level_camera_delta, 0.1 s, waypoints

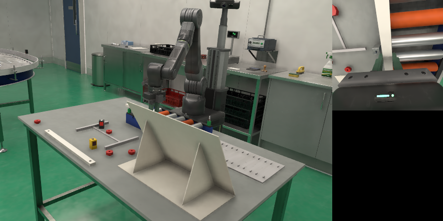R -36 464 1334, -1 100 1, 71 0 71, 25. Base. Camera 569, 2 31 95, 100 -6 0

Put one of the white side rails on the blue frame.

R501505501500501499484 B500500500
